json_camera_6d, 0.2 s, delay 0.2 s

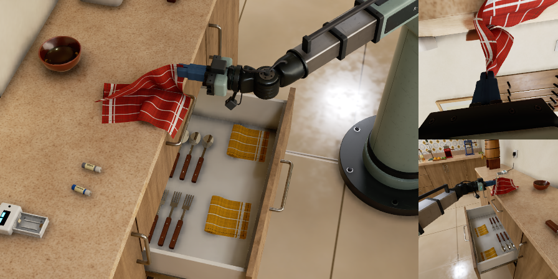R -69 -177 1711, -98 -16 14, -21 80 -56, 2. Camera 1770, -1 -62 -78
{"arm": {"position": [-0.069, -0.177, 1.711], "rotation": [0.025, 0.577, 0.816, -0.209, 0.801, -0.561], "gripper": 0.002}}

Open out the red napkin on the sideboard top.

{"arm": {"position": [-0.061, -0.200, 1.733], "rotation": [-0.053, 0.797, 0.602, -0.204, 0.581, -0.788], "gripper": 0.000}}
